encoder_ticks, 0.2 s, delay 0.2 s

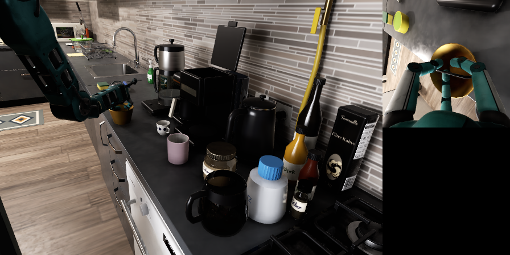R joints -47 16 73 75 -30 96, 407 482 984, 23 63 -74, -10 -74 -66, 19, tips 0 -17 153, 16 9 152, -16 9 152. Torso joints 832. Camera 127 -669 1407, 46 78 -42, 87 -49 3
1516,2232,2875,2906,1707,3142,19,0,-17,153,16,9,152,-16,9,152,832

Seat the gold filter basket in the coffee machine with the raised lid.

1516,2232,2875,2906,1707,3142,5,0,-8,153,9,5,153,-10,5,153,832
